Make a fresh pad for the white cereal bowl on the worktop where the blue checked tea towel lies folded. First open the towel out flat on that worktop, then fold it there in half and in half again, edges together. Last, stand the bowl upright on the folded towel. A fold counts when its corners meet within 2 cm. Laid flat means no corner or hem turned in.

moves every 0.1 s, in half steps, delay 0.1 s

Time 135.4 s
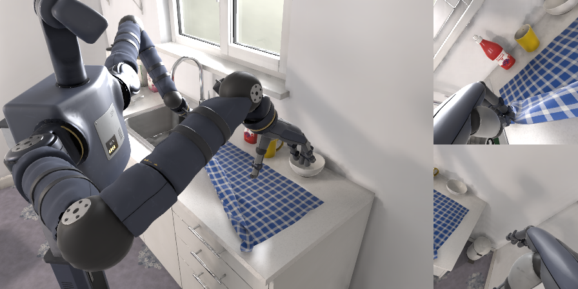C531 R531602399500600500588500548096t515488623i521606624m504606625r487607622l472604602e460577329 L472679574492599512418501443000t512454622i523450626m503454624r488453622l473451609e418567582

L435502481503522504500
L433504482503522504500
L433508484504524501500
L435514485506524501500
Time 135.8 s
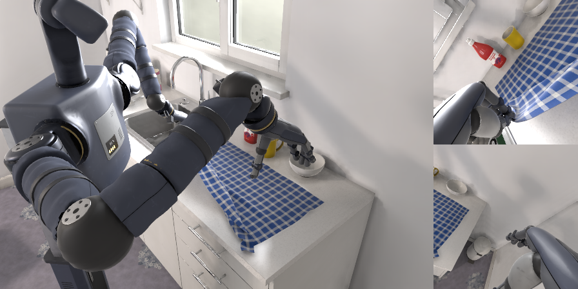C531 R531602399500600500588500548096t515488623i521606624m504606625r487607622l472604602e460577329 L457680570492598517409500458000t512454622i523450626m503454624r488453622l473451609e414562580

L437524487507524503500
L439530487505524503500
L442532488504522501500
L442532488504522501500
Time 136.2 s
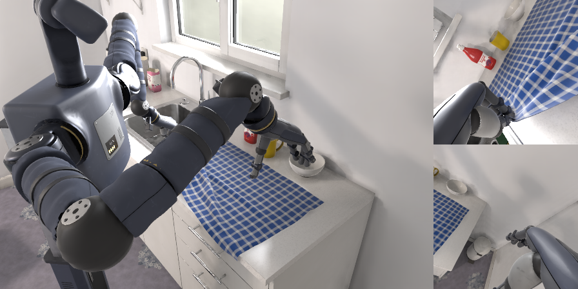C531 R531602399500600500588500548096t515488623i521606624m504606625r487607622l472604602e460577329 L444685567495597522403501475000t512453622i523450626m503454624r488453622l473451609e413564581

L444534488505522503500
L444538488505522503500e539554517
L446542488504520501500e555572516
L450544487504518501500e552584511
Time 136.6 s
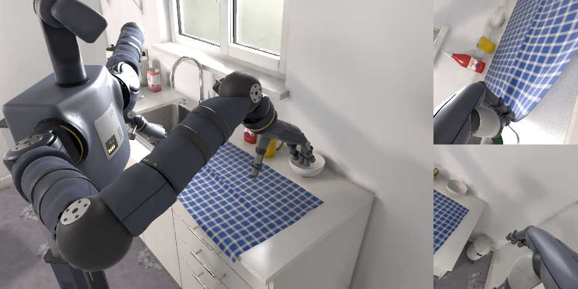C531 R531602399500600500588500548096t515488623i521606624m504606625r487607622l472604602e460577329 L431693564498596526400500491000t512453622i523450626m503454624r488453622l473451609e418574584

L458540488504514501500e539578506
L466532491502510500500
L475524494502508500500
L485516494
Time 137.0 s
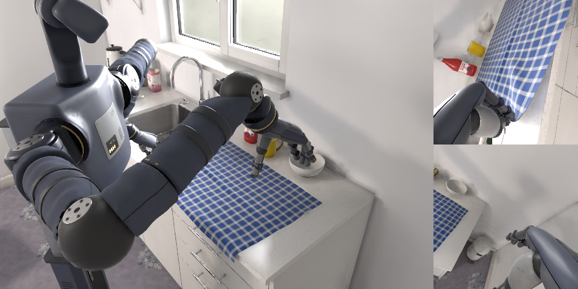C531 R531602399500600500588500548096t515488623i521606624m504606625r487607622l472604602e460577329 L423701562501596528400500501000t512453622i523450626m503454624r488453622l473451609e427590586

hold
hold
L500500500
hold
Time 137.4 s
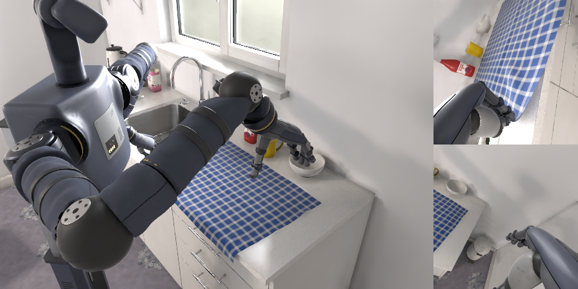C531 R531602399500600500588500548096t515488623i521606624m504606625r487607622l472604602e460577329 L422703561501596529400500503000t512453622i523450626m503454624r488453622l473451609e428594586

hold
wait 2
L496504501
L492510503
L487516508
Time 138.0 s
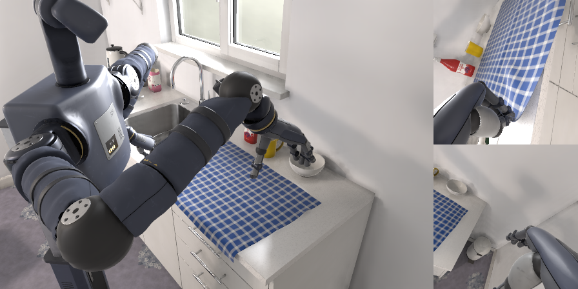C531 R531602399500600500588500548096t515488623i521606624m504606625r487607622l472604602e460577329 L421703561501596529400500502000t512453622i523450626m503454624r488453622l473451609e428594586

L483522511
L483524509
L485520506
L488516504
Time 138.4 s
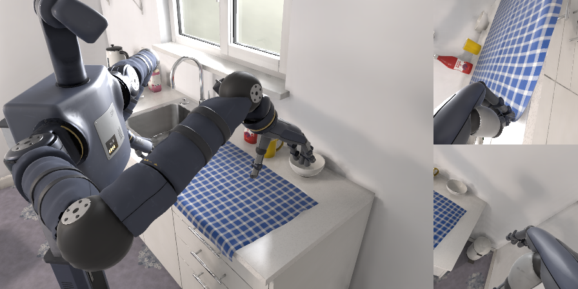C531 R531602399500600500588500548096t515488623i521606624m504606625r487607622l472604602e460577329 L418708563501596529400500503000t512453622i523450626m503454624r488453622l473451609e429600586

L494510503
L496504501
L498502500
hold
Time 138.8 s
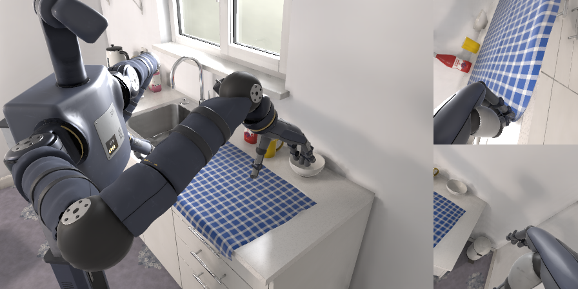C531 R531602399500600500588500548096t515488623i521606624m504606625r487607622l472604602e460577329 L416710564501596529400500502000t512453622i523450626m503454624r488453622l473451609e429603585

hold
hold
hold
hold
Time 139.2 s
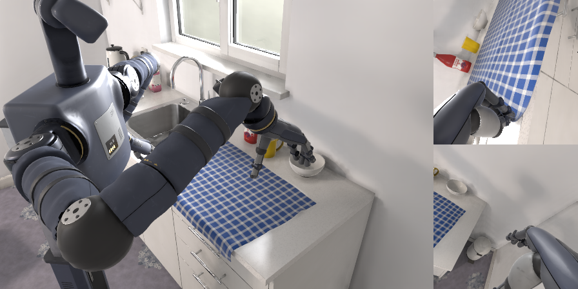C531 R531602399500600500588500548096t515488623i521606624m504606625r487607622l472604602e460577329 L416710564501596529400500502000t512453622i523450626m503454624r488453622l473451609e429603585

hold
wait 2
Lt506481491i497513494m502502498r499494502l498494502
Lt503514504i500484503m500479505r497476505l494477503
Lt501545505i501455502m500451504r498454503l497456498
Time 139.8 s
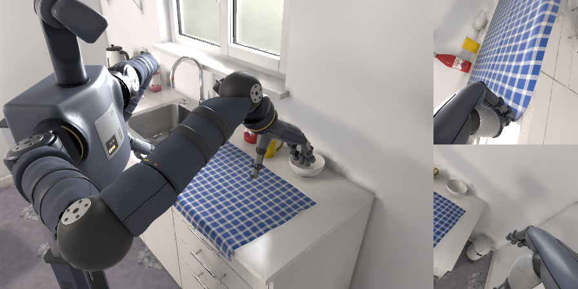C531 R531602399500600500588500548096t515488623i521606624m504606625r487607622l472604602e460577329 L416710564501596529400500502000t512453622i522449626m503452624r487450623l471448610e429603585

Lt502552503i500448498m498447501r500453499l501458494
Lt503549497i498460495m501465498l505470492
Lm502483496r502487497l503486494
Lt501512497m502492498r501491497l501491495
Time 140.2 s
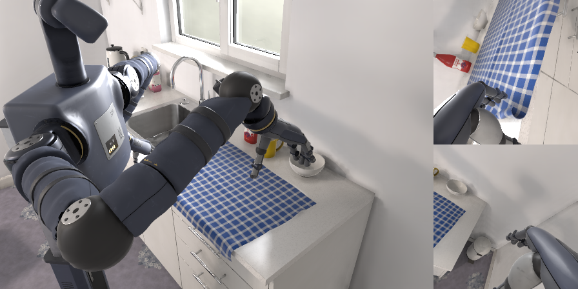C531 R531602399500600500588500548096t515488623i521606624m504606625r487607622l472604602e460577329 L416710564501596529400500502090t514505625i522400626m502400627r486400624l471403606e429603585

Ll500494497
hold
hold
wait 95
R499512508 L504494499
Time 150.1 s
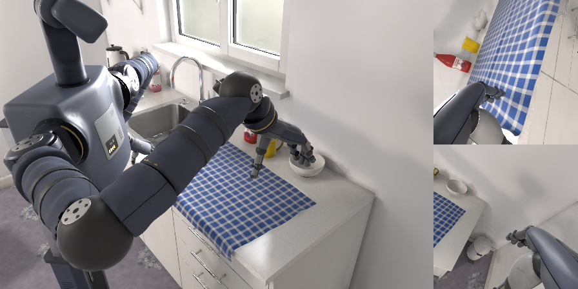C531 R531602399500600500588500548096t515488623i521606624m504606625r487607622l472604602e460577329 L416710564501596529400500502096t515512623i521395625m504394625r487393621l472396602e429603585

R501528518 L508488501498498500500
R500548530 L513482506498496500500
R500566542 L518476510496494499500
R501576550 L522472509496492499500
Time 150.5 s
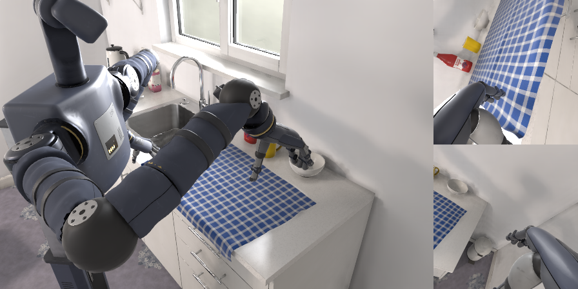C531 R531608403500600500588500548096t515488623i521606624m504606625r487607622l472604602e462579330 L418708564500596528400500501096t515512623i521395625m504394625r487393621l472396602e429599586

R502578554 L526472510496490501500
R500580557 L530476512494490501500e496450499
R498580559 L532480512494490499500e500456498
R498580559 L534484513494490499500
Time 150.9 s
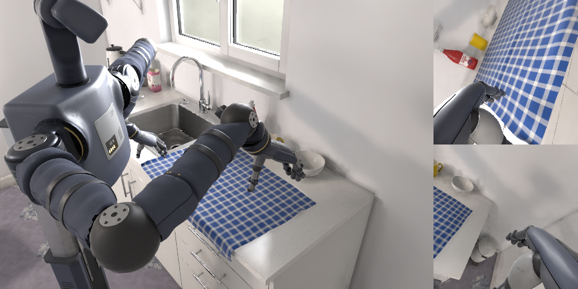C531 R531625415500600500588500548096t515488623i521606624m504606625r487607622l472604602e468585335 L424702566498597525400500494096t515512623i521395625m504394625r487393621l472396602e427588586

R500578559 L540490514494488499500
R501578563 L543494516493486497500
R501578564 L545494520493484497500
R504576566500498500500 L550494523493484497500
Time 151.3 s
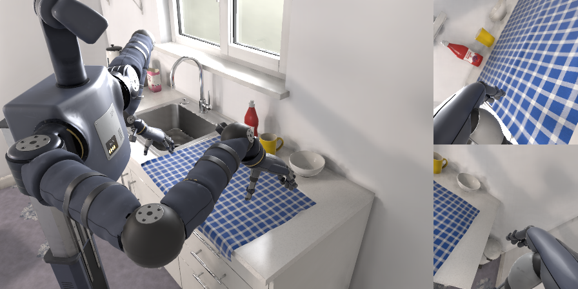C531 R531643428500600500588500548096t515488623i521606624m504606625r487607622l472604602e476593343 L432700569497598520401500485096t515512623i521395625m504394625r487393621l472396602e427581585

R504574566 L552494523492486497500
R499574561 L554494524492486497500
R496574559 L556496524494484499500
R499572561 L558498524494484499500
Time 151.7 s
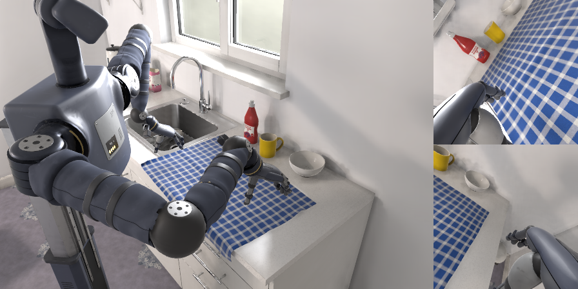C531 R531659443499600499587501549096t515488623i521606624m504606625r487607622l472604602e482603355 L443698575497599513404501473096t515512623i521395625m504394625r487393621l472396602e425575584

R503572562 L556500524493484497500
R503576560 L558498522493484497500
R498578557500498498500 L557498520493486497500
R496582553 L555498520493486497500
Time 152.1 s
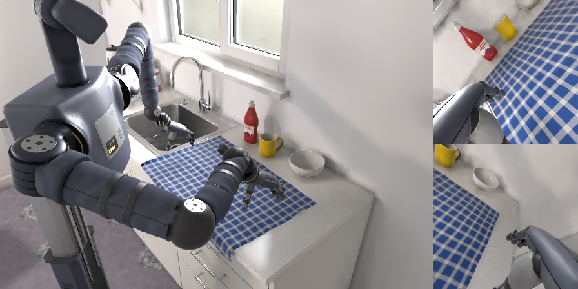C531 R531676456499600499587501549096t515488623i521606624m504606625r487607622l472604602e486613368 L456698580497600508408500461096t515512623i521395625m504394625r487393621l472396602e424574584

R495586549 L551502519493484497500
R497584547 L549516515493484497500
R500578542 L546532511495486497500
R503568536 L538542509498488498500
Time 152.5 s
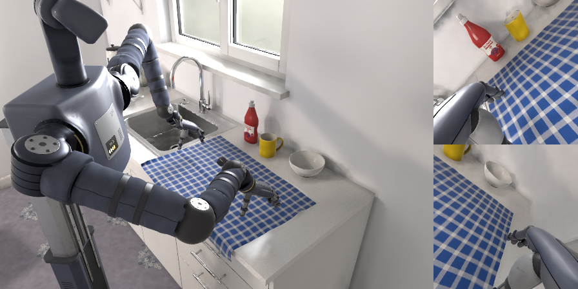C531 R530695468500600499587501549096t515488623i521606624m504606625r487607622l472604602e485624382 L468700584499600502413500451096t515512623i521395625m504394625r487393621l472396602e425576585

R504556530 L529542506498490498500
R501538520 L519532503500494498500
R497522510e488522516 L510518501500496498500
R499510504e491516505 L504506499
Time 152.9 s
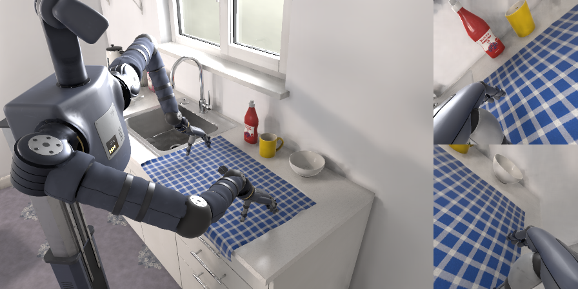C531 R531707475500600499587501549096t515488623i521606624m504606625r487607622l472604602e483631392 L475709585500600500417500444096t515512623i521395625m504394625r487393621l472396602e428586586

hold
hold
hold
hold
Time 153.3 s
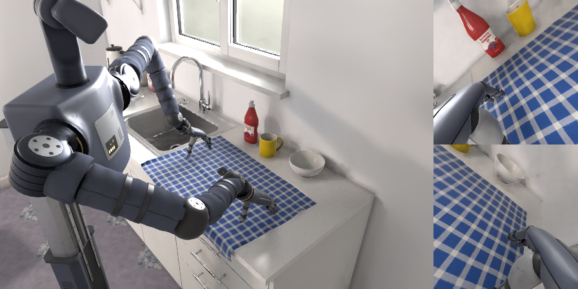C531 R531709476500600499587500549096t515488623i521606624m504606625r487607622l472604602e481633392 L475709585501600500417500444096t515512623i521395625m504394625r487393621l472396602e429587586

hold
hold
hold
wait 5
R500502500 L500504498
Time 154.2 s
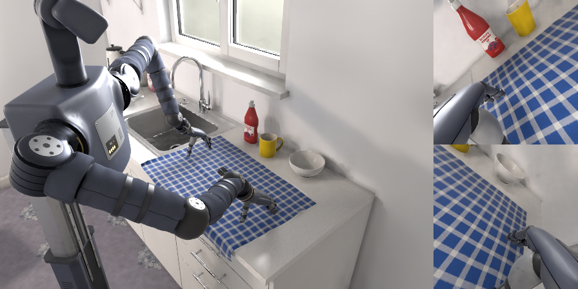C531 R531709476500600499587500549096t515488623i521606624m504606625r487607622l472604602e482633392 L475709585501600500417500444096t515512623i521395625m504394625r487393621l472396602e429587586

R498508500e490514501 L500508498
R498512500e486522502 L500510500
R500516500e486522502 L500512500
R500516500e488520504 L500512500
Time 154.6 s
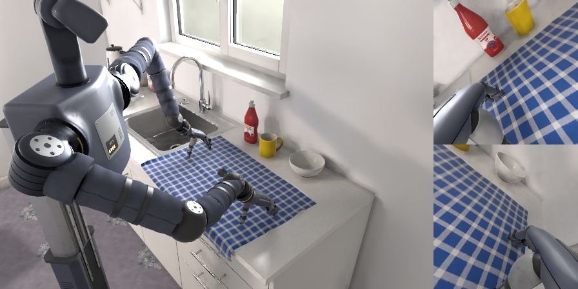C531 R531710476500600499587500549096t515488623i521606624m504606625r487607622l472604602e480635393 L475711585501600500417500444096t515512623i521395625m504394625r487393621l472396602e429589586

R502512498e490516501 L500510500
R502508498e490514501 L500508500
R502504500e490512501
R500502500 L500502500
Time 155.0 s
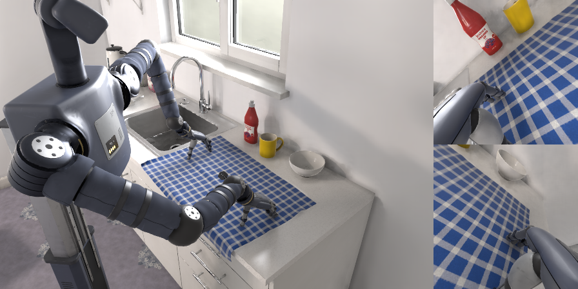C531 R531713475500600499587500549096t515488623i521606624m504606625r487607622l472604602e478639393 L475713585501600500417500444096t515512623i521395625m504393625r487393621l472396602e430591586

hold
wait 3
R502500500
R506500501 L502500502500498502500
R511500504500498500500 L504500501
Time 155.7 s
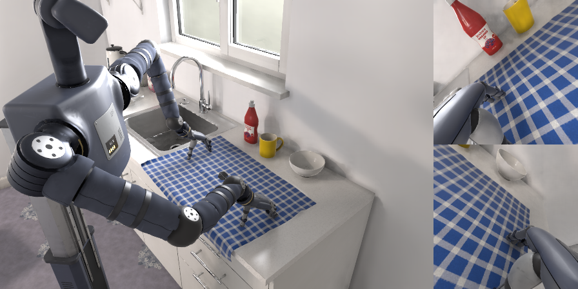C531 R531713475500600499587500549096t515488623i521606624m504606625r487607622l472604602e477640394 L475713585501600500417501444096t515512623i521395625m504393625r487393621l472396602e430591586

R515500506 L506500499500498500500
R517500506500498500500 L508500499500498500500m500501500
R517498506502496500500 L508500499500496500500
R519498505 L508500499
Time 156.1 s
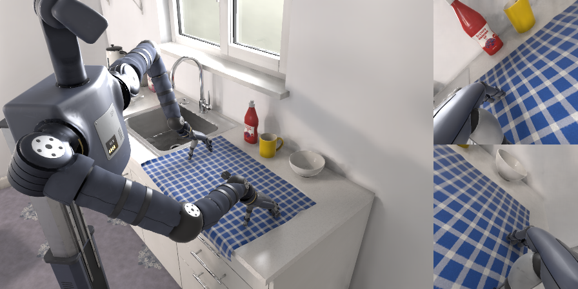C531 R534713476500600499586500551096t515488623i521606624m504606625r487607622l472604602e478639396 L477713585500600500418500442096t515512623i521395625m504394625r487393621l472396602e430592586

R519500505500498500500 L508500499500498500500
R519500507500496500500 L508500499500498500500m500499500
R521500505 L508500501498496500500
R523498505500498500500 L508500501
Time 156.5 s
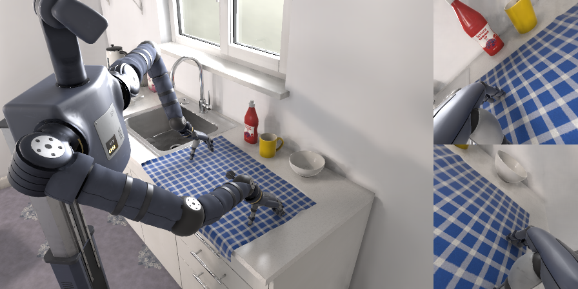C531 R538713478500600500585500553096t515488623i521606624m504606625r487607622l472604602e478637400 L478713585500600501420501441096t515512623i521395625m504394625r487393621l472396602e431592586

R523500505500498500500e495500523 L508502499500498500500
R519500505500496500500 L508502497
R517502506 L508500499500498500500
R517500506500498498500 L508500499500496500500
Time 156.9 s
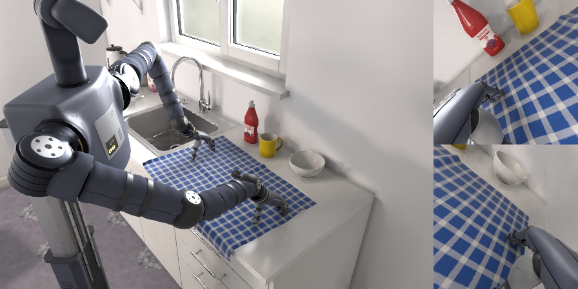C531 R543713479499600500584500555096t515488623i521606624m504606625r487607622l472604602e478637405 L480713585500600500421500439096t515512623i521395625m504394625r487393621l472396602e431593586

R513500504 L506500501
R508500503500498500500 L504500499
R506500501
hold
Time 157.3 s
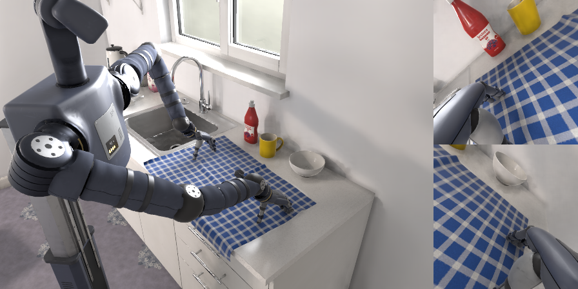C531 R546713480500600500583500556096t515488623i521606624m504606625r487607622l472604602e478635409 L481713585500600500422501437096t515512623i521395625m504394625r487393621l472396602e431593586

hold
Lm501499500
hold
hold
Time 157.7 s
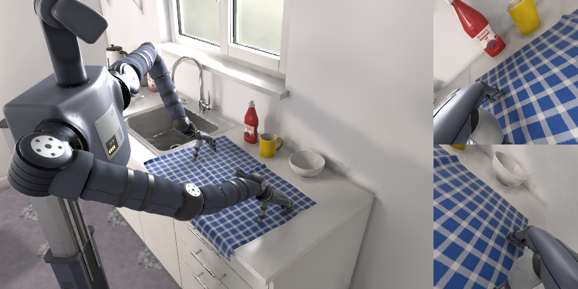C531 R546713480500600500583500556096t515488623i521606624m504606625r487607622l472604602e478635410 L482713585501600500422501437096t515512623i521395625m504394625r487393621l472396602e431594586

Lm500499501
hold
hold
hold
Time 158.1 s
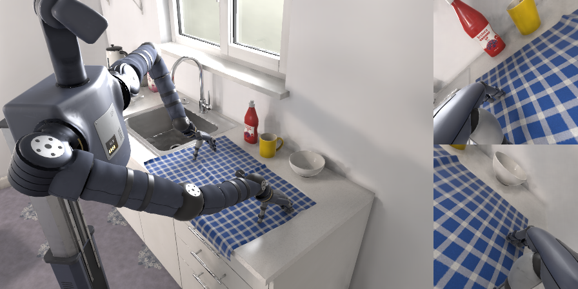C531 R546713480500600500583500556096t515488623i521606624m504606625r487607622l472604602e478635410 L481713585501600500422501437096t515512623i521395625m504393626r487393621l472396602e431593586

hold
Lm500500499
Lm500501499
hold
R500500500
R498498500
R494496499
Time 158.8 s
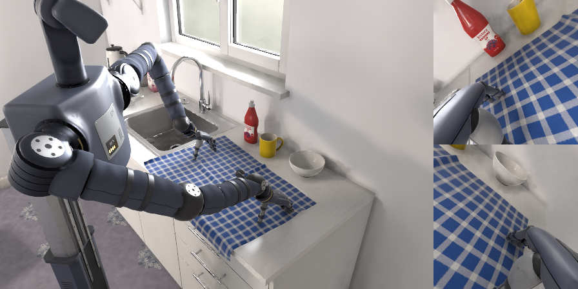C531 R546713480500600500583500556096t515488623i521606624m504606625r487607622l472604602e478635410 L482713585500600500422501437096t515512623i521395625m504393625r487393621l472396602e431594586

R487490494500502500500
R478486491500504500500
R472488490500504500500 Lm499501500
R466492489500506500500 Lm499501501
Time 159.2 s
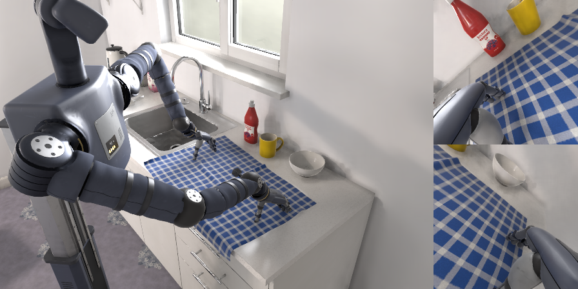C531 R543711479500600500584500555096t515488623i521606624m504606625r487607622l472604602e479636404 L482713585500600500422501437096t515512623i521395625m504393625r487393621l472396602e431593586

R462496489500506500500
R462498487500506502500
R468502488
R476508491500502500500 Lm501500500
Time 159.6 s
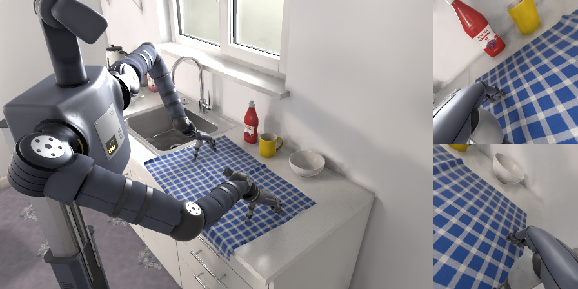C531 R535710476500600500586500551096t515488623i521606624m504606625r487607622l472604602e478638396 L482713585501600500422501438096t515512623i521395625m504394626r487393621l472396602e431593586

R485512496500502500500
R492512497
R496510499
hold
